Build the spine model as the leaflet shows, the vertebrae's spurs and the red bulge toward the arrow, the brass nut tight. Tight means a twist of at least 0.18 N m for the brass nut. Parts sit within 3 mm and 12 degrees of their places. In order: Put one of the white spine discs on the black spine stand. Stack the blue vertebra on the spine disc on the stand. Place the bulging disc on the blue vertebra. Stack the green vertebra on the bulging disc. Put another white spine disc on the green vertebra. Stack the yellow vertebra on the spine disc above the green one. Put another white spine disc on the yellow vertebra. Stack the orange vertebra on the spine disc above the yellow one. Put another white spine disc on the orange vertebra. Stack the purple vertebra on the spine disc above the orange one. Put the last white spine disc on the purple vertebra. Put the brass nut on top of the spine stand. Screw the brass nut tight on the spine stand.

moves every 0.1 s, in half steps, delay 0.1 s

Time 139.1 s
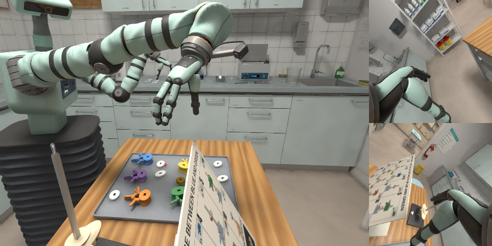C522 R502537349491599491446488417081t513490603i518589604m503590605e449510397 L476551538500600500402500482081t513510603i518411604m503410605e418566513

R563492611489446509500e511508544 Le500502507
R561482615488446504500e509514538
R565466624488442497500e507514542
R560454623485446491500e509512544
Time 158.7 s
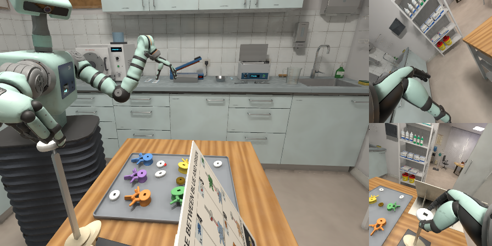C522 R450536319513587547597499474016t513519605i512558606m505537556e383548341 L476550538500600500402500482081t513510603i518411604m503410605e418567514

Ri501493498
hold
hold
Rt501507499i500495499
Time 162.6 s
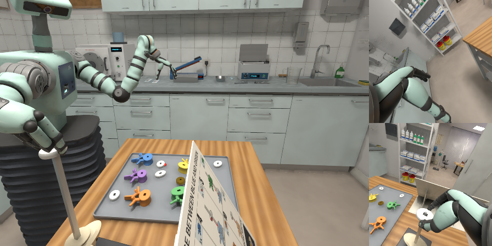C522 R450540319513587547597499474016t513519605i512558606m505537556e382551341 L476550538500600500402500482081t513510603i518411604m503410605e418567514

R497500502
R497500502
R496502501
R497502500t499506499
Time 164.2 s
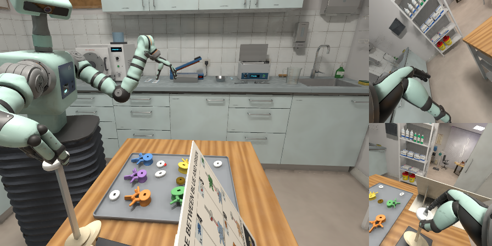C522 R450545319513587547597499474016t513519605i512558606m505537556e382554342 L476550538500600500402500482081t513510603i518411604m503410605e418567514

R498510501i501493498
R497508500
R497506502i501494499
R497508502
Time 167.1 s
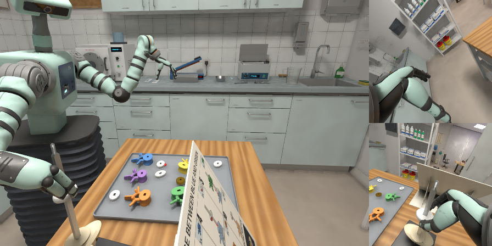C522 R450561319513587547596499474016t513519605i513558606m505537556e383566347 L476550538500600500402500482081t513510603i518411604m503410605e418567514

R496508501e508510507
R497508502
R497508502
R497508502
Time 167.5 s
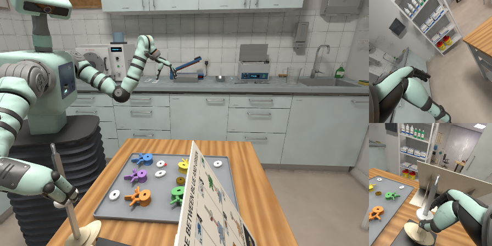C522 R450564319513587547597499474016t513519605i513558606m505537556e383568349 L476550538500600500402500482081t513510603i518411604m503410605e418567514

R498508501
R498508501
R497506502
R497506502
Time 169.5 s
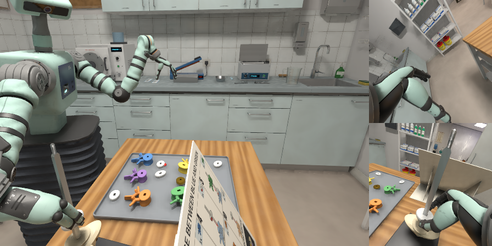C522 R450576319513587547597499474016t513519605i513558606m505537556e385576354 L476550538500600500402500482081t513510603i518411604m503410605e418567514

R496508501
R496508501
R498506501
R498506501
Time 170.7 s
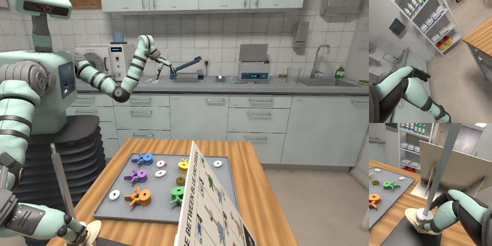C522 R450584319513587547597499474016t513519605i513558606m505537556e386579357 L476550538500600500402500482081t513510603i518411604m503410605e418567514

R496502501
R497500502
R498500501
R498500501
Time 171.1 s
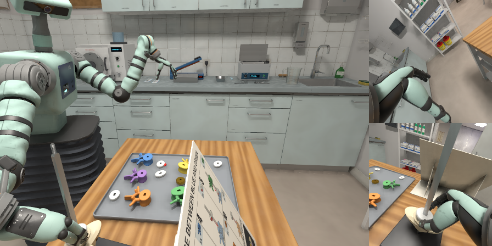C522 R450585319513587547596499474016t513519605i513558606m505537556e386580357 L476550538500600500402500482081t513510603i518411604m503410605e418567514

R497500502
R497500502
hold
R497500502
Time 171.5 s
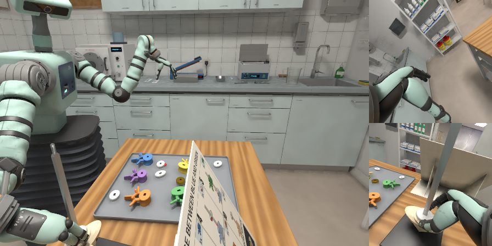C522 R450586319514587547596499474016t513519605i513558606m505537556e386580358 L476550538500600500402500482081t513510603i518411604m503410605e418567514

hold
R498496501
Rt500506499i501493498
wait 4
Rt500505499i500495499
Rt500502500i500498500
Rt500499500i500501500
Rt500499500
Rt500498500i500502500
Rt500498500i500502500
Rt500495500i500505500m500500501
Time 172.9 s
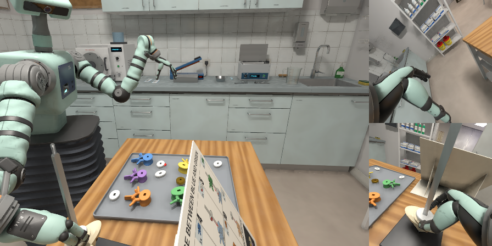C522 R450586319513587547597499474019t513517605i513560606m505537556e386580358 L476550538500600500402500482081t513510603i518411604m503410605e418567514

Rt500491500i500510500m500500503
Rt500493500m500500504
Rm500500504
hold
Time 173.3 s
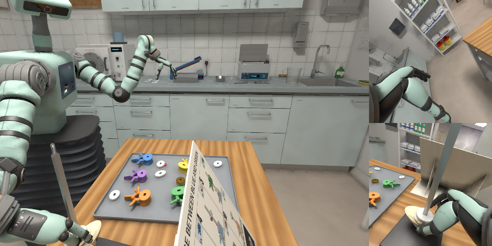C522 R450586319513587547597499474032t513509605i513570606m505537561e386580358 L476550538500600500402500482081t513510603i518411604m503410605e418567514

Rm500500502
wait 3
R495484496t500498500i500502500
R494470489t500497500i500503500
R493454485i500503500
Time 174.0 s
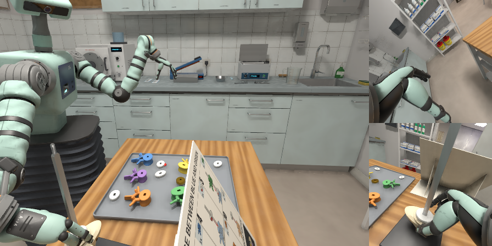C522 R450584318513587547597499474034t513508605i513571606m505537562e385578356 L476550538500600500402500482081t513510603i518411604m503410605e418567514

R493440485498498501500t500497500i500503500
R493422488498494501500e500448464
R494408492498492501500t500497500i500503500e501436462
R494404495497492502500e498428461
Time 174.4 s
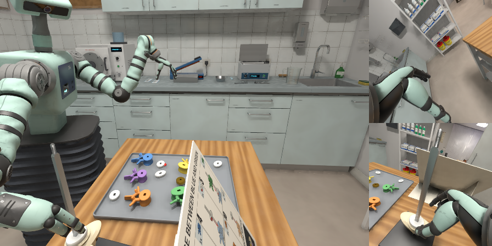C522 R449570314511588546597500477038t513505605i513574606m505537562e385567348 L476550538500600500402500482081t513510603i518411604m503410605e418567514

R493404498498492504500t500497500i500502500e499424466
R494404499500492503500e502422470
R494404499498490501500t500497500i500502500e503418475
R493404498497490502500e507412480
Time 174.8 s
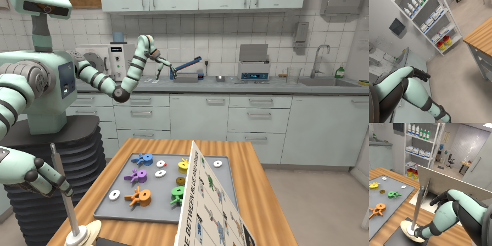C522 R448549313506589546599502483043t513502605i513576606m505537562e384549341 L476550538500600500402500482081t513510603i518411604m503410605e418567514

R494404499497490502500t500498500i500503500e509412488
R497408515497486502500e509416493
R500420533497480502500t500498500i500503500e510428500
R504454558497474500500
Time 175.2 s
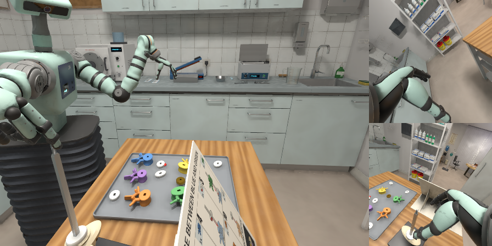C522 R447530315499590544600504494047t513499605i513580606m505537562e386531339 L476551538500600500402500482081t513510603i518411604m503410605e418567514

R510490578496470498500t500498500i500502500
R510520585499470498500t500498500
R510536585500472497500t500498500i500502500
R511544583500474497500t500498500e504556505
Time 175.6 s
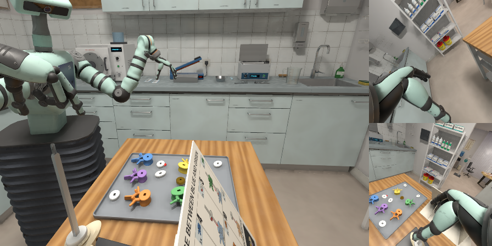C522 R450530331490591540599504515051t513497605i513582606m505537562e384536339 L476550538500600500402500482081t513510603i518411604m503410605e418567515

R510546581500474497500t500498500i500502500e509558508
R510548581502474496500
R510548581502476496500t500498500i500502500
R510548581502476496500
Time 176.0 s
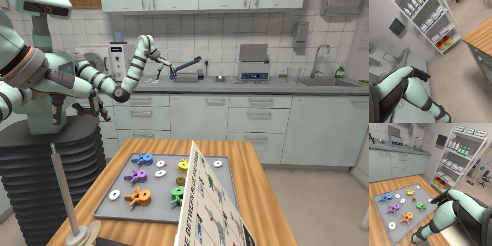C522 R452540349484592537594502534054t513494605i513584606m505537562e385548341 L476550538500600500402500482081t513510603i518411604m503410605e418567514

R510548581503474498500t500498499i500503499e520554520
R511550580502474499500
R512550581500474497500t500498499
R511550583502472496500t500498500i500501500
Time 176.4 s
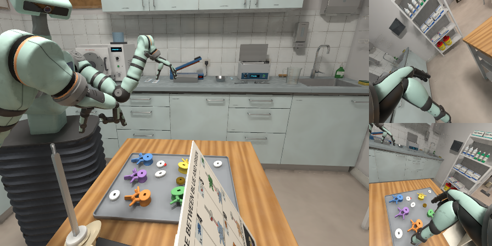C522 R455552366478592534586501551057t513492604i513587605m505537562e389558345 L476550538500600500402500482081t513510603i518411604m503410605e418567514

R512550581503472498500t500499500i501500500e532550531
R512552581502470499500t500498500i500502500e537550535
R511552580500470497500e537548537
R510554578502470496500e535546542
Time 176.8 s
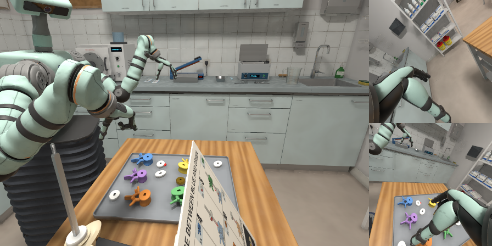C522 R457564383472592529572500569060t513490603i513587604m505537562e396568352 L476550538500600500402500482081t513510603i518411604m503410605e418567514

R510552578503468498500e536542543
R510552575502466499500e539536543
R511552573500466500500e540532545
R511548567500468500500e536524540
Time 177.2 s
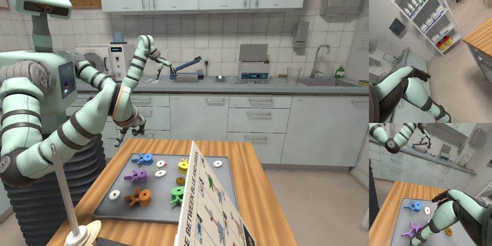C522 R460576399466592522553499585061t513490603i513589604m505537562e404576361 L476550538500600500402500482081t513510603i518411604m503410605e418567514

R509546561500468500500e532512531
R507544558501468502500
R507544555500466500500
R507544555500466500500
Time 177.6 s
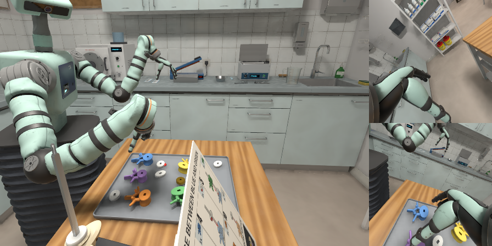C522 R462587412460591513529500596061t513490603i513589604m505537562e412578369 L476550538500600500402500482081t513510603i518411604m503410605e418567514

R507542555500468500500e535504536
R507536548500474500500e532502531
R505528539500478500500
R502522529500482500500
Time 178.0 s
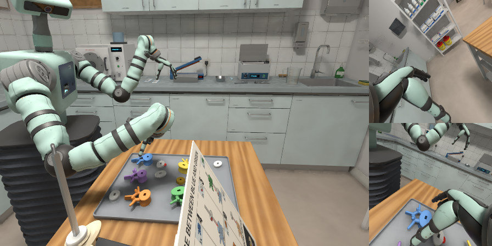C522 R464597423458591503507500600061t513490603i513589604m505537562e419579376 L476551538500600500402500482081t513510603i518411604m503410605e418567514

R502514522500488500500
R500504513499494498500
R498498504
hold
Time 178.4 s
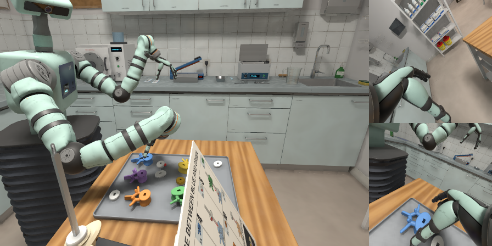C522 R465600426458591499499500600061t513490603i513589604m505537562e420580379 L476550538500600500402500482081t513510603i518411604m503410605e418567514

hold
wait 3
R497498500
hold
hold
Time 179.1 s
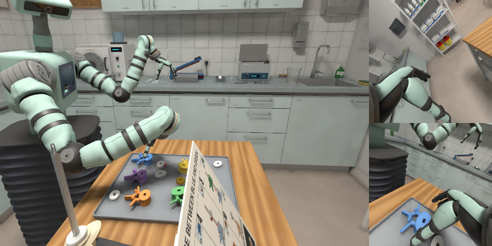C522 R464600426458591499499500600061t513490603i513589604m505537562e420580378 L476550538500600500402500482081t513510603i518411604m503410605e418567514

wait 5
Ri501500500m500500505
Ri503500500m499502519
Ri504500500m498521536
Ri504500500m498548536
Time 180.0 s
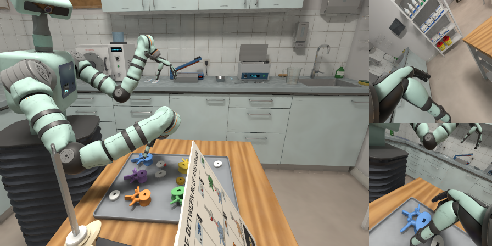C522 R464600426458591499499500600062t513490603i515589604m504540583e420580378 L476550538500600500402500482081t513510603i518411604m503410605e418567514

Rm499549523
Rm500528506
Rm500514500
Rm500506499
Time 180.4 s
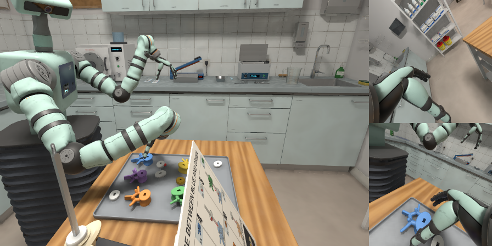C522 R464600426458591499499500600081t513490603i518589604m503585606e420580378 L476550538500600500402500482081t513510603i518411604m503410605e418567514

R497498502t500503501i500492502m500497500
R497500502t500508501i500490501m500491499
R498504501t500510501i500491501m500495500
R498508501502500499500t500506500m500495500
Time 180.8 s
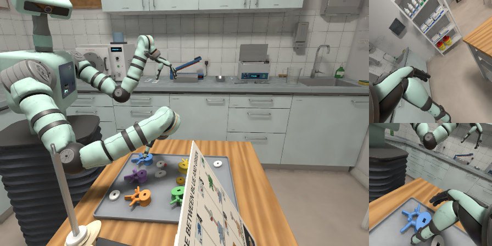C522 R464601426458591499499500600071t513497605i518579605m503581605e420580379 L476550538500600500402500482081t513510603i518411604m503410605e418567514

R498510501t500502500m500499500
R498514501t500503501i500496501m500496500
R498518501t500501500i500499500m500498500
R497520502t500501500i500501500
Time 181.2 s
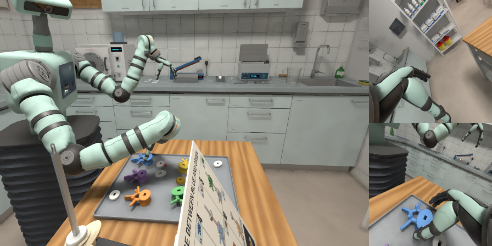C522 R465605426458591500499499600065t513500605i518576606m503578605e419582380 L476550538500600500402500482081t513510603i518411604m503410605e418567514

R497518502
R498516501500502500500i500501500
R498512501
R498508501
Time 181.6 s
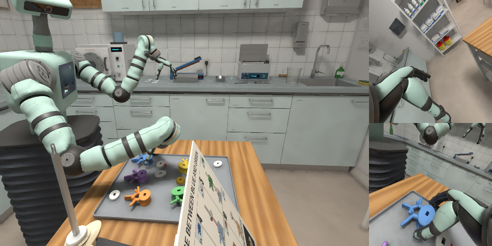C522 R465609426458591501500499600065t513500605i518578605m503578605e418584382 L476550538500600500402500482081t513510603i518411604m503410605e418567514

R498504501
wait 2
Rt500499500
Rt500504500i500495500m500495500
hold
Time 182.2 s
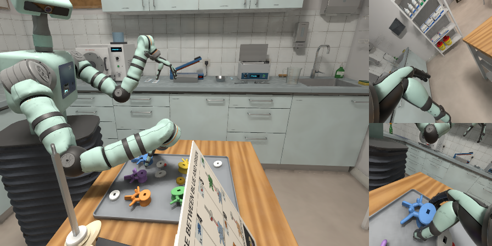C522 R465610426458591501500499600066t513500605i518578605m503578605e417585382 L476550538500600500402500482081t513510603i518411604m503410605e418567514

Ri500495500m500495500
Rt500504500i500495500m500495500
Ri500495500m500495500
Rt500503500i500495500m500495500
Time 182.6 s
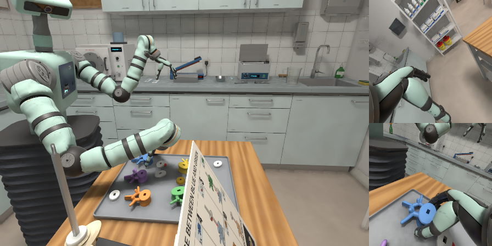C522 R465610426458591501500499600054t513505605i518571605m503571605e417585382 L476550538500600500402500482081t513510603i518411604m503410605e418567514

Rt500503500i500495500m500495500
Rt500503500i500495500m500495500
Rt500499500i500500499m500495500
Rt500501500i500499500m500499500
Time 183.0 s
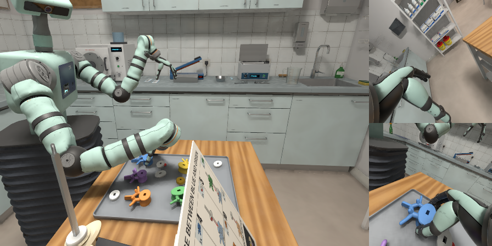C522 R465610426458591501500499600048t513506605i518567605m503566605e417585382 L476550538500600500402500482081t513510603i518411604m503410605e418567514

Rt500507500i500496500
Rt500514499i500492499m500498499
Rt500515499i500491499m500496499
Rt501515499i500490499m500494499
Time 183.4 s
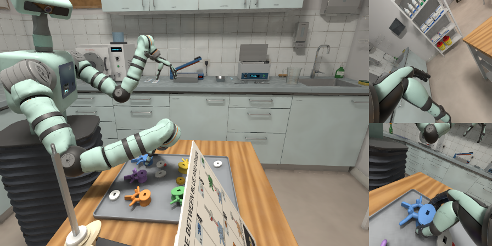C522 R465610426458591501500499600046t513508605i518566605m503566605e417585382 L476550538500600500402500482081t513510603i518411604m503410605e418567514

hold
hold
hold
R497484500
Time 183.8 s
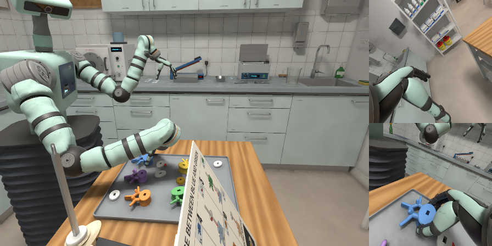C522 R465610426458591501500499600045t513508605i518565606m503565605e417585382 L476550538500600500402500482081t513510603i518411604m503410605e418567514

R497470500
R497456502
R497442500
R495430491500508500500
